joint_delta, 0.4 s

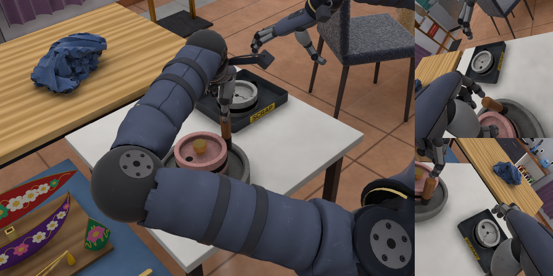R joints 103 44 -77 109 -96 78 -141, 522 -111 242, 0 0 -100, 88 48 0, 96, tips 15 -36 107, 21 129 107, 4 130 108, -13 131 104, -31 125 84. L joints 124 45 -106 109 107 -56 14, 501 100 225, -1 1 -100, -66 75 2, 34, tips 15 -13 124, 15 -81 125, 6 -44 74, -10 -40 66, -21 -39 59. Torso joints 555. Camera -87 582 785, 62 -44 -65, -63 -77 -8

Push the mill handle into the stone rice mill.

Rt500500500i499500499m500500500r500499501l500500500 L508503510495513484494538t500526498i501475498m500501500r500500500l500500500
